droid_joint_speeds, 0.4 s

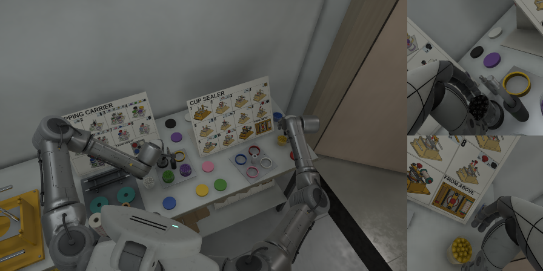R joints 54 43 -35 56 65 -58 -8, 834 -396 76, 0 0 -100, 94 34 0, 65, tips 12 10 134, 26 92 135, 7 92 135, -11 44 71. L joints 87 54 -115 122 34 -68 125, 615 174 67, 0 0 -100, -96 -27 0, 44, tips 14 -20 134, 25 -80 135, 7 -79 135, -11 -47 60. Torso joints 654. Base. Camera -43 -146 1203, 58 10 -81, 16 -99 -1

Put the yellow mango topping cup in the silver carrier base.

[-0.05, -0.08, -0.01, -0.12, -0.01, 0.12, -0.08, 0.47, 0.002, 0.012, 0.000, 0.001, -0.014, 0.000, 0.000, -0.013, 0.000, 0.000, 0.000, 0.000, -0.08, -0.04, 0.00, -0.06, -0.07, 0.01, 0.02, 0.72, 0.000, 0.000, 0.000, 0.000, 0.000, 0.000, 0.000, 0.000, 0.000, 0.000, 0.000, 0.000, 0.000, 0.000, 0.000, 0.000]
